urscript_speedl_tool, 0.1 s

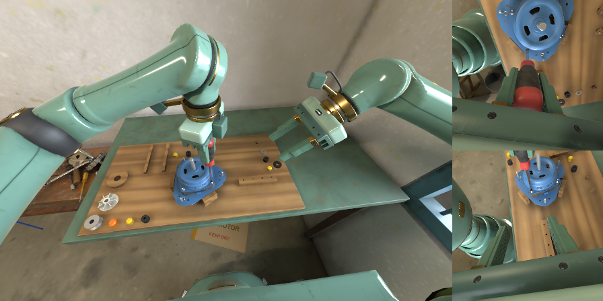R 131 273 254, -70 71 -9, -12 0 99, 58. L -45 291 246, -1 100 1, 33 -1 94, 29. Base. Camera 521, 0 75 66, 100 0 0

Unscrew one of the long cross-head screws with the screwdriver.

speedl(in_tool([0.000, 0.000, 0.000, 0.00, 0.00, 0.00]), a=5) # right
rq_move(120) # right
speedl(in_tool([0.001, 0.008, -0.021, 0.06, -0.02, -0.83]), a=5) # left
rq_move(255) # left
set_base([0.000, 0.000, 0.00])
